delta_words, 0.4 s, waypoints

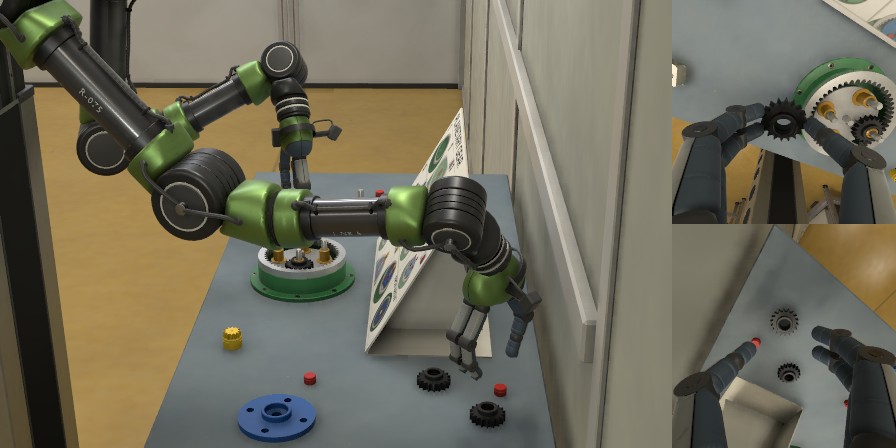R 194 751 1291, 0 100 0, -81 0 -58, 58, tips 0 -38 146, 12 37 147, -12 37 147. L -84 741 1850, 0 100 0, 26 0 -96, 40, tips 0 29 145, 12 -28 146, -12 -28 147. Base. Camera 852, -1 39 92, 100 2 0

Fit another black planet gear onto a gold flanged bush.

R right 0 open 1t500500500i500500500m500500500 L right 38 near 90 cw 18 close 15t500490497i500509498m500510498 B500500500
